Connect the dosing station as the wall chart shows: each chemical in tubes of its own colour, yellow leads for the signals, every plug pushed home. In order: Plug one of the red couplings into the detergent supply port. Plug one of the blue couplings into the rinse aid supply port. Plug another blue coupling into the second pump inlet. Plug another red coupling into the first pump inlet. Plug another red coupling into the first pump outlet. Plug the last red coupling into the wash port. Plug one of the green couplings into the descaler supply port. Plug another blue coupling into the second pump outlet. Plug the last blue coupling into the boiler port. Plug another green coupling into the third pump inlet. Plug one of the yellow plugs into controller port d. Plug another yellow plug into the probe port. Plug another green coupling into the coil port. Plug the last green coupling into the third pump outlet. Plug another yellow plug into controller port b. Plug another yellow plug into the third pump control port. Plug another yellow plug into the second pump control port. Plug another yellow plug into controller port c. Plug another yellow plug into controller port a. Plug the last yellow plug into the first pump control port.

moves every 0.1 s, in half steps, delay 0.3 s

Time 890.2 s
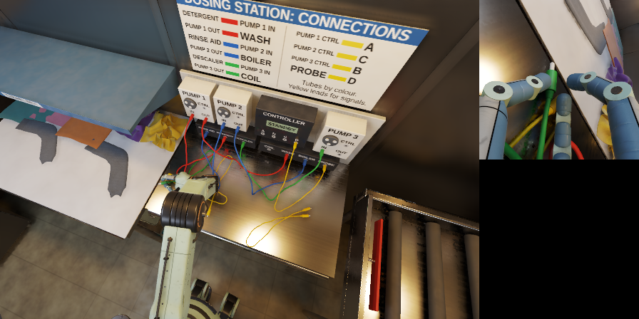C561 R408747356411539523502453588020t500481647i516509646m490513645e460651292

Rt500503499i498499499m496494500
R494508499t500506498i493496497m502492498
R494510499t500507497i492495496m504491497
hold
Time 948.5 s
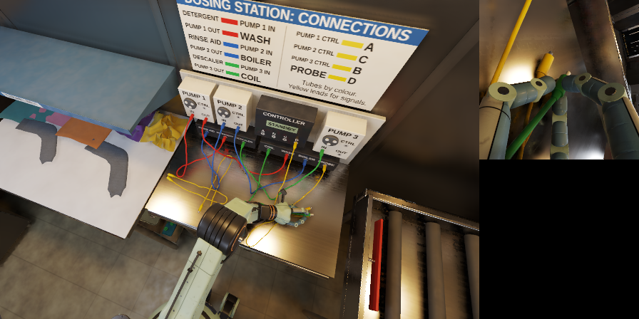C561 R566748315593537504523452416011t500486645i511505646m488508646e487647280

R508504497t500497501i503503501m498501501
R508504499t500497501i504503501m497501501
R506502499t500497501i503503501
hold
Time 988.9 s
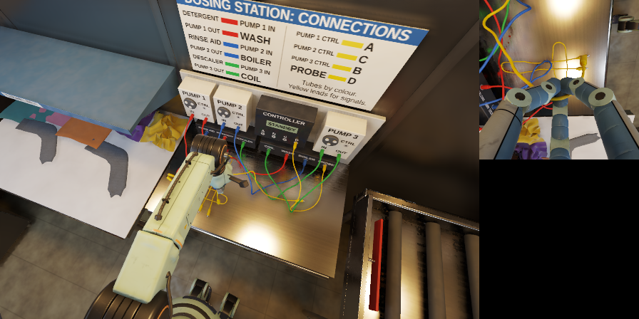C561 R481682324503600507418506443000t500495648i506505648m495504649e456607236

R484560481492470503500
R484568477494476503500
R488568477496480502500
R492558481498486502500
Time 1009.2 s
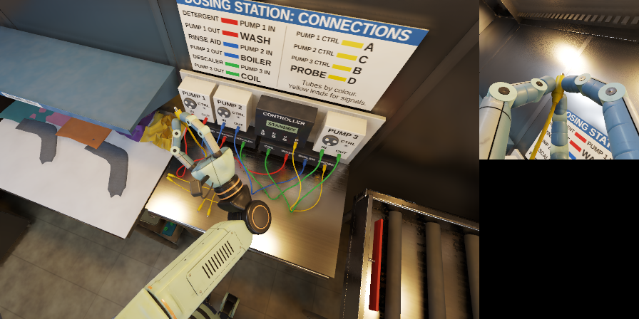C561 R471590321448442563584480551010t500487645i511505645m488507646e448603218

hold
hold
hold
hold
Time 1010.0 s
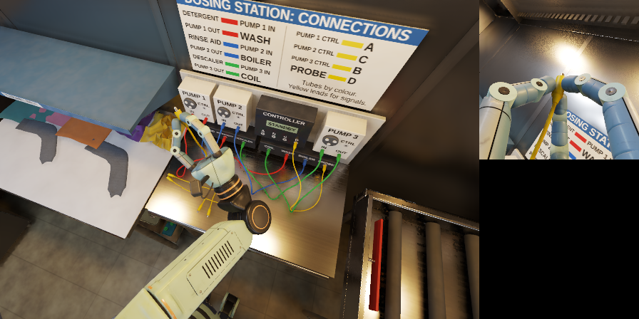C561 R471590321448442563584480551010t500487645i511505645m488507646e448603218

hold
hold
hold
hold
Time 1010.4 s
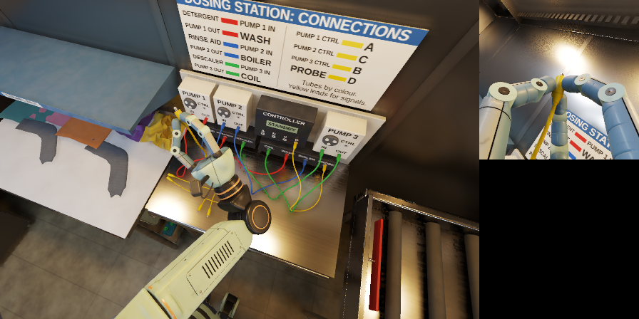C561 R471590321448442563584480551010t500487645i511506645m488507646e448603218

hold
hold
hold
hold
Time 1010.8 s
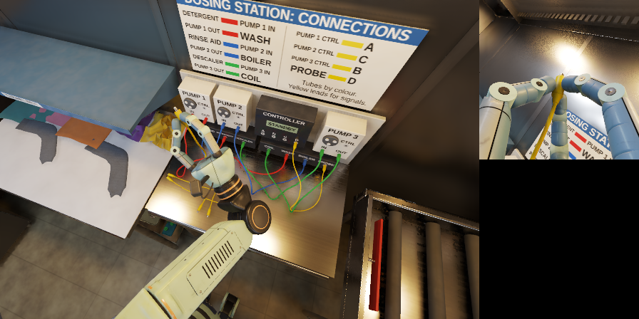C561 R471590321448442563584480551010t500487645i511506645m488507646e448603218

Rt500503499m503498498
hold
hold
hold
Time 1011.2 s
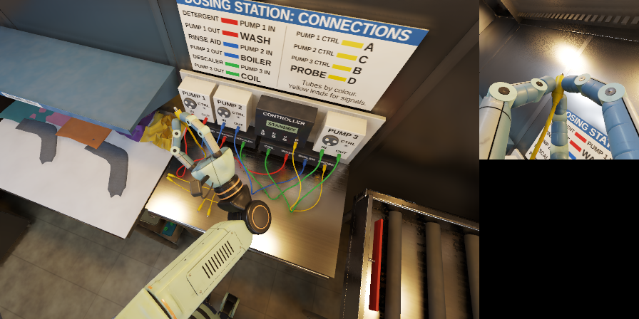C561 R471590321448442563584480551010t500487645i511506645m488507646e448603218

hold
hold
hold
hold
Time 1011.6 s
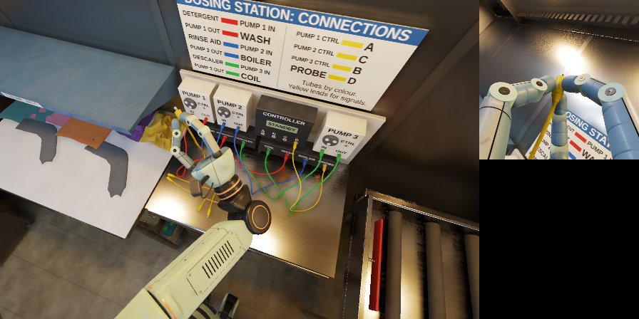C561 R471590321448442563584480551010t500487646i511506645m488507646e448603218

hold
hold
hold
hold
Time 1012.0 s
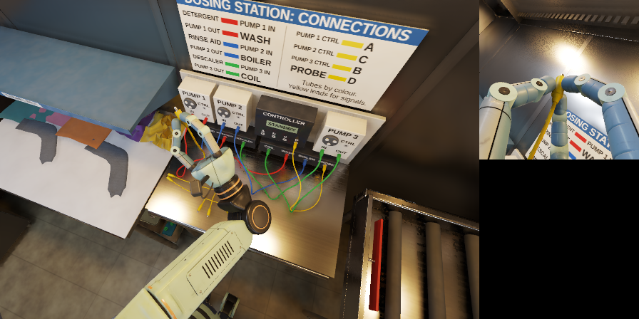C561 R471590321448442563584480551010t500487646i511506645m488507646e448603218

hold
hold
hold
hold
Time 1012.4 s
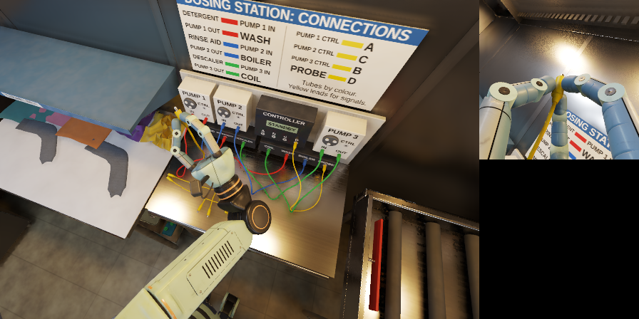C561 R471590321448442563584480551010t500487646i511506645m488507646e448603218

hold
hold
hold
hold
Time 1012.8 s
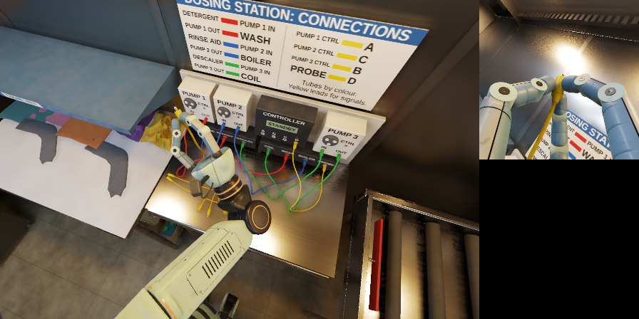C561 R471590321448442563584480551010t500487646i511506645m488507646e448603218

hold
hold
hold
hold
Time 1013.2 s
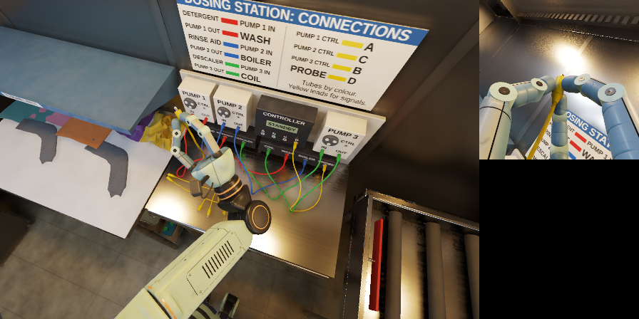C561 R471590321448442563584480551010t500487646i511505645m488507646e448603218

hold
hold
hold
hold
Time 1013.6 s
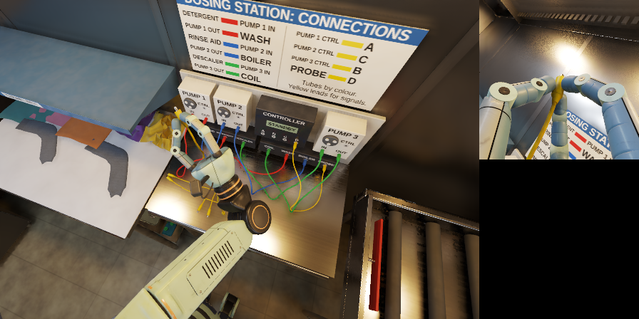C561 R471590321448442563584480551010t500487646i511505645m488507646e448603218

hold
hold
hold
R498506500
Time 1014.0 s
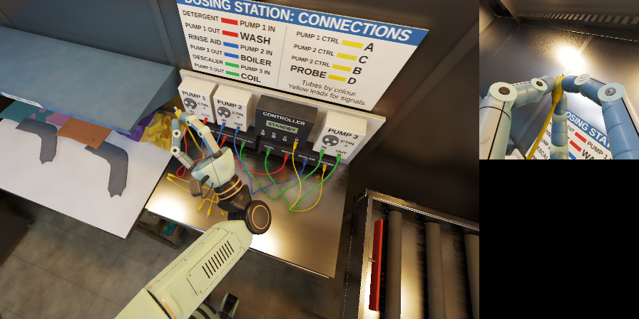C561 R471590321448442563584480551010t500487646i511505645m488507646e448603218

R496512498
R494518497502500502500
R494522497502502502500m503497499
R496532506500504500500
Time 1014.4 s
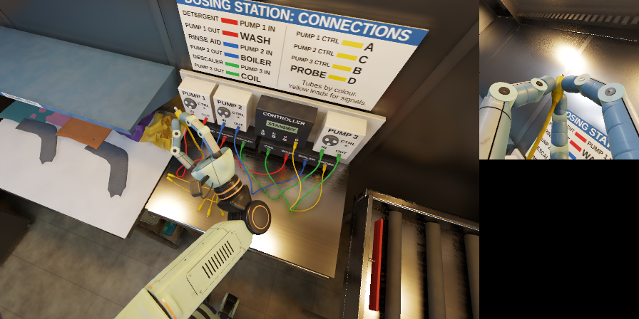C561 R471591321448442563584480551010t500487646i511505645m488507646e448603218

R497538516500506498500
R507544537500512498500
R517542558500516498500
R524538568498518498500
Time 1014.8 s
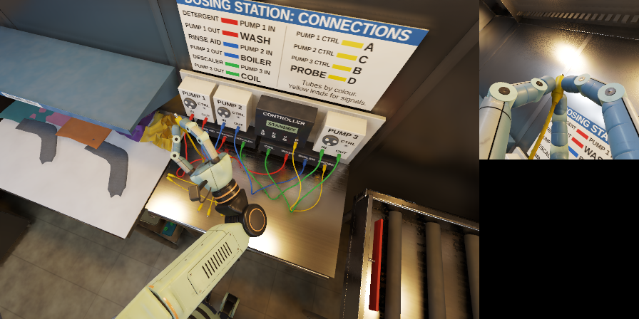C561 R469596321450441563585480549010t500487646i511505645m488507646e448603218

R526534570498518498500
R526536566496518498500t500504498i497498497m504496497
R527540565496518496500t500505498i496497497m505496497
R527546561494518496500
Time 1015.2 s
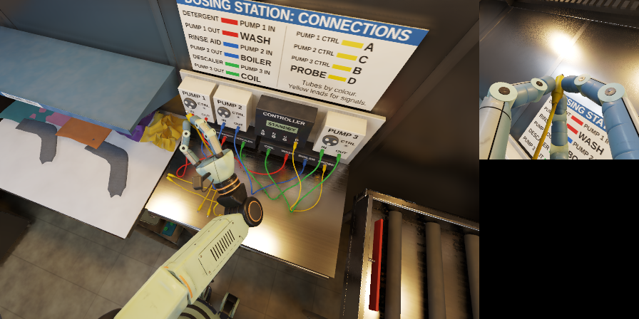C561 R473605332456442568589479540010t500487646i511505645m488507646e454604225

R527550557494516497500t500504498i497498499m504497498
R528554553492516495500t500505498i496498498m505496497
R530558553492518495500t500504498i497498499m504496498
R530560547490516495500t500503499m503497499
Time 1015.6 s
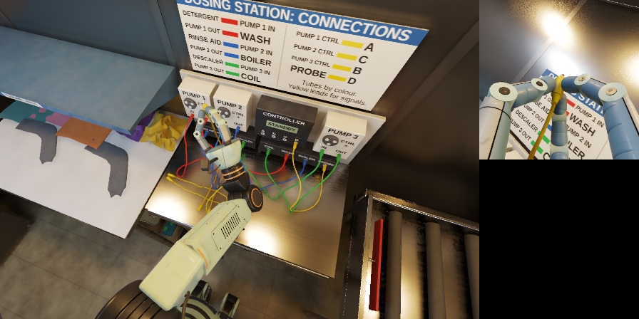C561 R479614347464445575593477528009t500487646i511505645m489507646e460607235

R532562545490516497500i498499499
R535562537488518497500t500504498i497498498m504496497
R533566533486516497500t500503498i498499499m503497498
R538564527486516497500t500504498i497498498m504497497
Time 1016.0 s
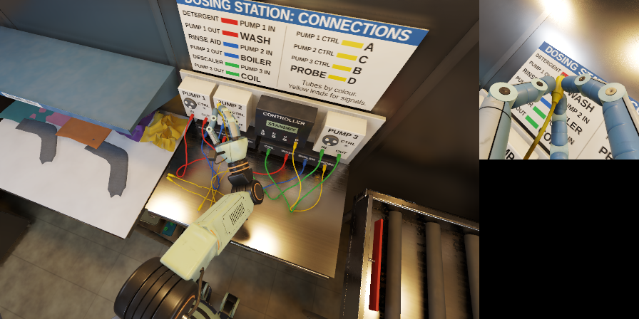C561 R486627358471450582595475518010t500487646i511505645m488507646e465611244

R542566528484516497500t500503499i498499499m503497498
R542566524482516496500
R540568520480518496500
R541568516480518498500t500504498i498498499m504497498
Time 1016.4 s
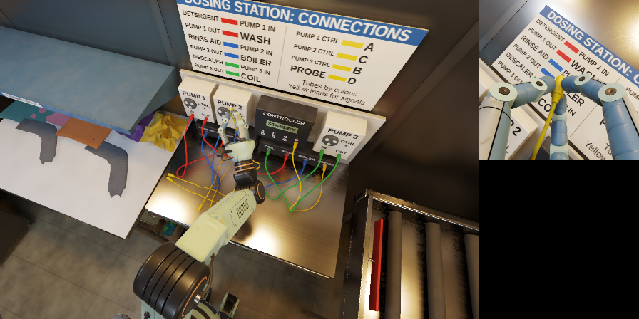C561 R494641366481458589596474509010t500487646i511505645m488507646e469615251

R543568514480516500500i497497498m505496497
R541570510478516504500t500505497i496497498m506496497
R540570505475516508500
R540568503475516514500
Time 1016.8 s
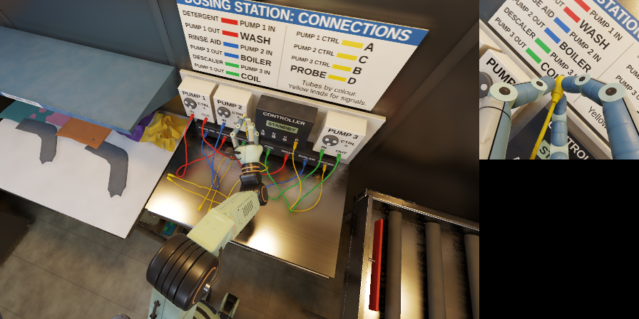C561 R503657371492471595596473500010t500487646i511506645m488507646e473618255

R538564505475516516500m505496497
R536564507474514520500
R533566509474514522500
R533568511476514520500
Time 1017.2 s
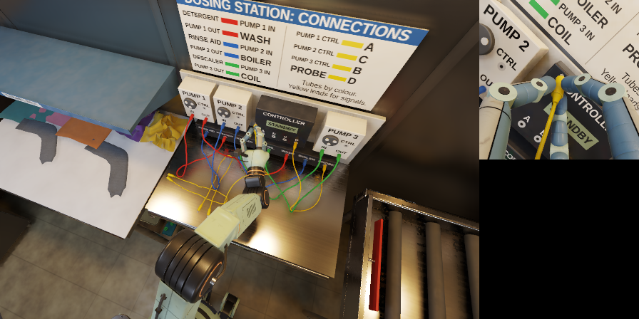C561 R513672373504488599597478494009t500487645i511505645m489507646e475620258

R533570515480514520500
R535570519482514521500
R530562521485512517500
R525554518489510515500
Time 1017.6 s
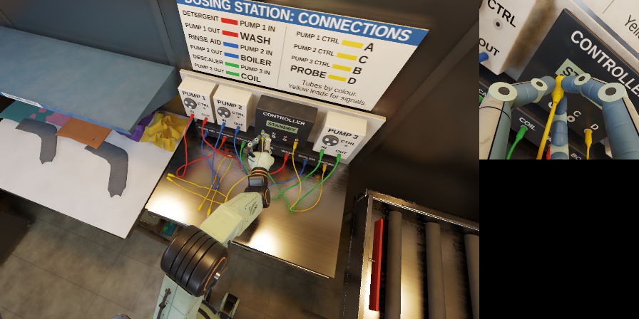C561 R521688375514508599599491486009t500487645i511505645m489507645e477623260

R519546516493510513500
R513532513495506510500t500504499i497499499m504496498
R507522511496504506500t500503499i498499499m503497498
R503514506
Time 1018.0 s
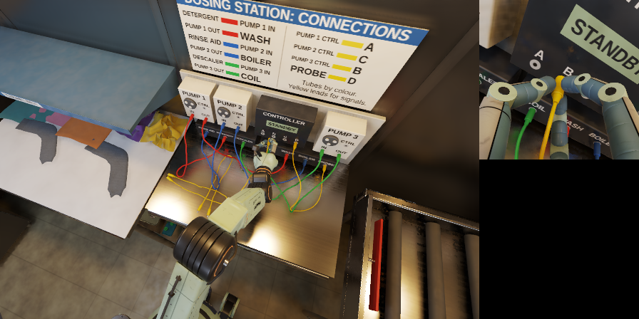C561 R528702379521521595598503478009t500487645i511505645m489507645e480629266

hold
hold
hold
R505500508502502500500
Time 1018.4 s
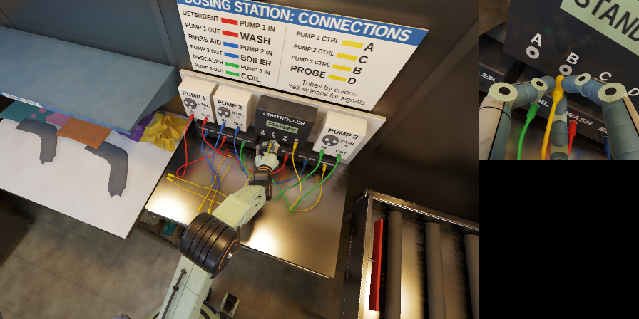C561 R530708381523525594596507474010t500487646i511505645m488507646e481632269

R509500515504504498500
R507502513504502498500
R502500504
hold
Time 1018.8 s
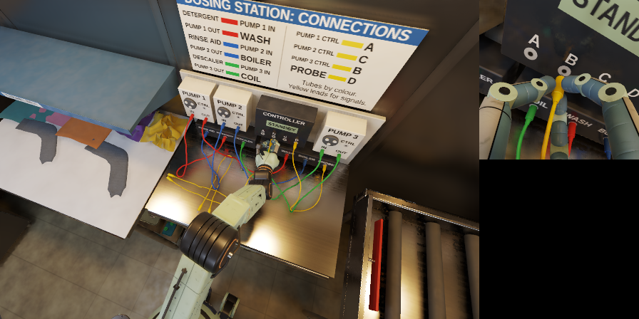C561 R531708382524524594596507473010t500487646i511505645m488507646e481632270

hold
R500500502
hold
R500500502
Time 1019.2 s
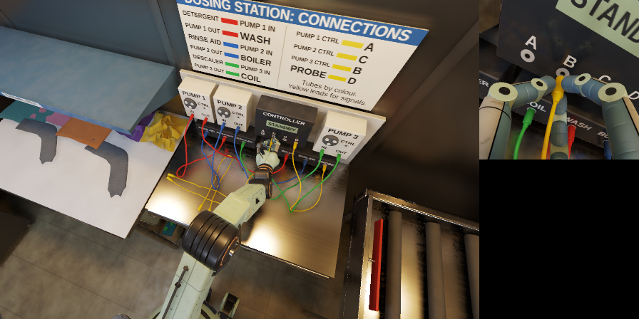C561 R531708383525523594596507473010t500487646i511505645m488507646e482634271

R502500502
R502500504
R502500504
R501500506
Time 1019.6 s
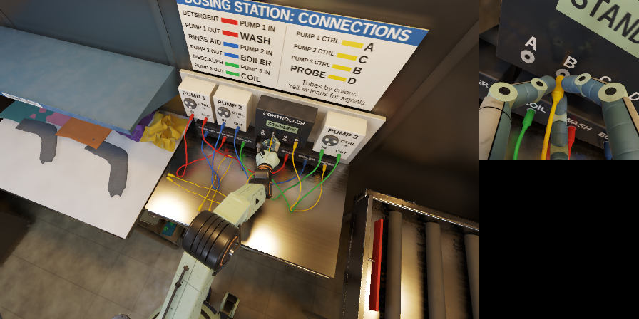C561 R531708384525523594596507473010t500487646i511505645m488507646e482634271

R501500506
hold
Rt499504498
Rt499505498i497499499m504496498
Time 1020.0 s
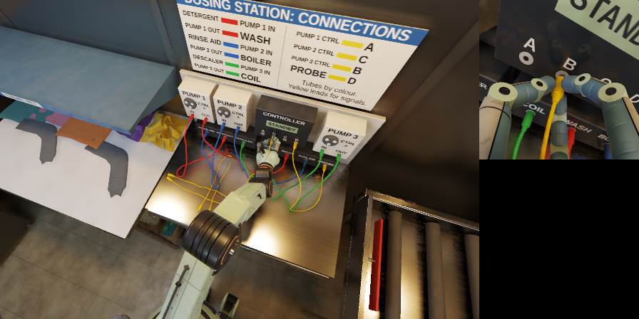C561 R532708385525523594596507473009t500487646i511505645m489507645e482634271

Ri496498498m505496497
Rt499508496i492496496m509494495
Rt499517490i481489487m520487486
R502502504502500500500t499526482i470483475m531481474
Rt499526482i471483475
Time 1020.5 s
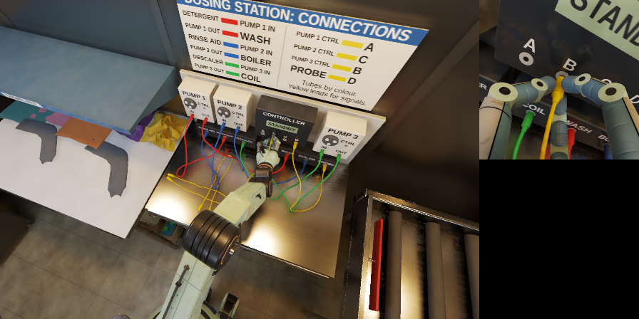C561 R531708385525523594596507473009t500488645i510505645m489507645e482634271

R502502502502502498500t499521487i477487483m525484481
Rt499523485i474486479m528482477
R501500506t499526482i471484475m531480473
R503502508t499527481i470483473m532480471
R505502512t499527481
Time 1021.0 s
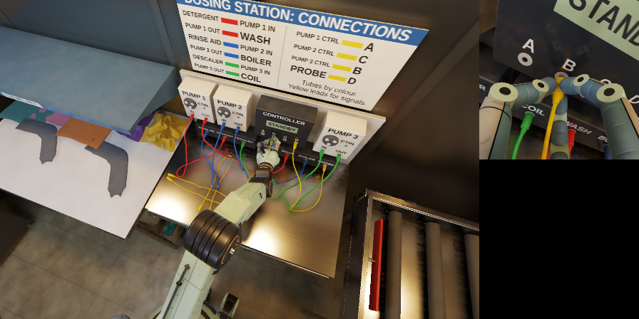C561 R532708385525521594596507473006t500489645i509504644m490507645e482635272

R505502514t499527481
R505502516t500526482i469483472m533480470
R506502519
R506500519
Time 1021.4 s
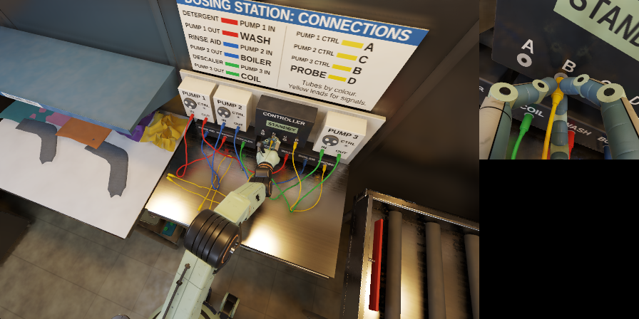C561 R532708386526521594596506472006t500489644i509504644m490507645e482636272

R505500514
R507502517
hold
hold
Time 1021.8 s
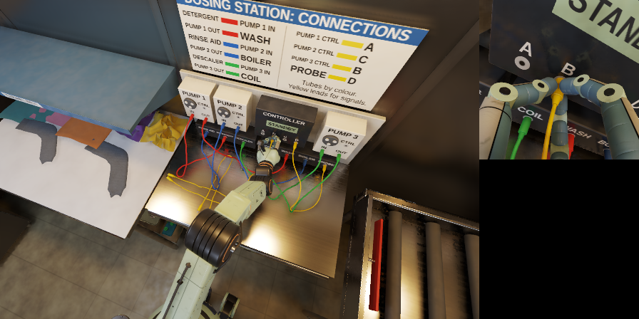C561 R532708387526521594596506472006t500489644i508504643m490507645e483636273

R503502512t500522486i475486479m528483477
R501502506t500516491i481489487m522487485
R502502502t500510495i488493493m515491491
R500502500t500508497i491495495m511493494
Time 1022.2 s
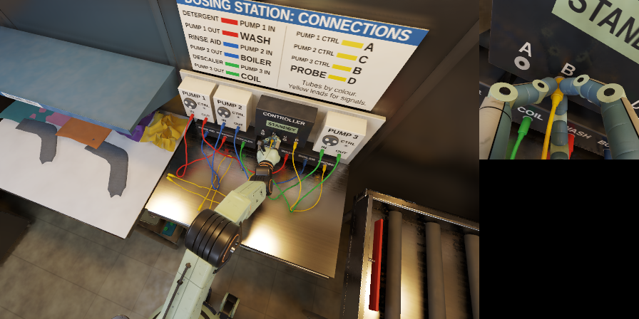C561 R532708387526521594596506472006t500489644i508504643m490507645e483637273

R500502500t500506497i493497496m508494495
R500502500t500505498i495498497m506495496
Rt500504498i496498498m505496497
Rt500503499i497499499m504496498
Ri497499499m504497498
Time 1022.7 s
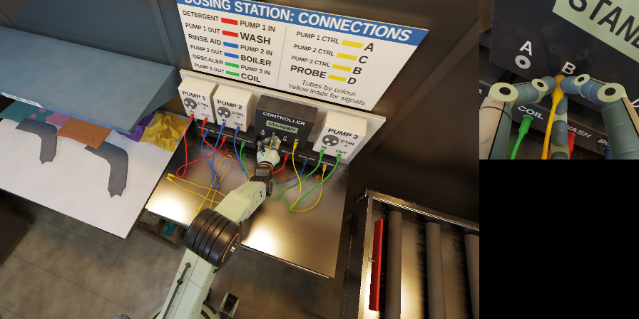C561 R532708386526521594596506472008t500488645i510505644m489507645e483636273

Rt500502499i498499499m503497498
R500500500
R502494496t500500499i500501500m501498499
R505488492t500496500i504503501m497501500
R507480485502502500500t500494501i506504502m495502501
R508474479502502498500t500495501i506504502m496503501
R504478478499496492500m497502501
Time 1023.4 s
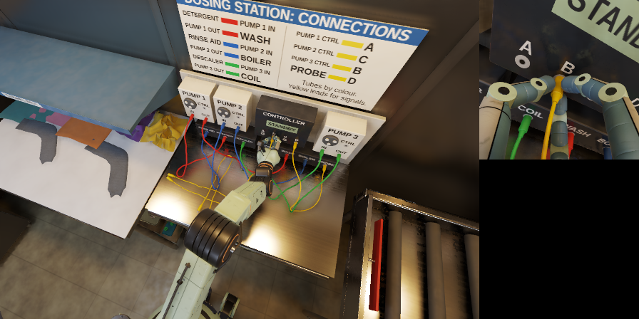C561 R533708386526521594596506472011t500486646i511506645m488507646e482636272

R500482482497488486500
R498486482498484480500
R498488482498480476500
R494490479496478474500
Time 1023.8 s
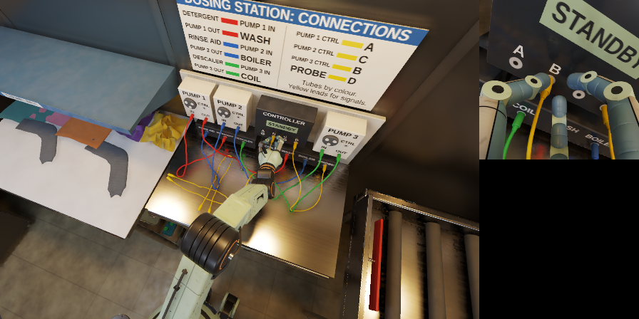C561 R534703382525520595597502474023t500480647i517510647m483510647e482632269

R490490475496476472500
R486490473496474472500
R485492469496474474500
R481492468496474474500
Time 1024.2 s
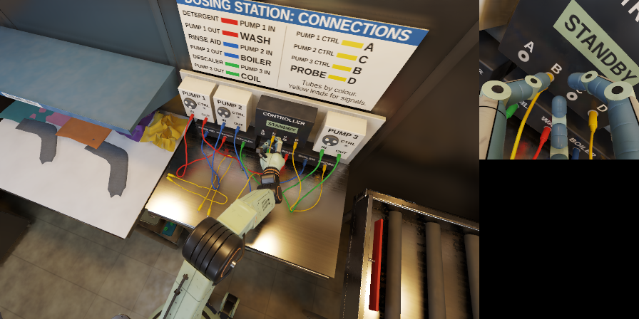C561 R532700377514519597598484489024t500480647i517510647m483510647e484630266

R477494468496472474500
R475496466496472476500
R473498464494472477500
R469500461494470477500
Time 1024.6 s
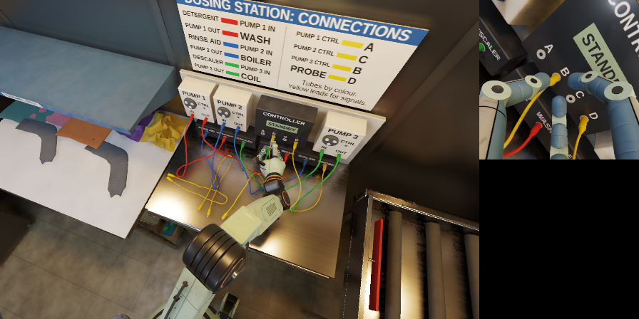C561 R528698370499520598593463509024t500480647i517510647m483510647e485628261

R467502461496470478500
R465502461496470478500
R465506459494468479500
R463510459494468481500
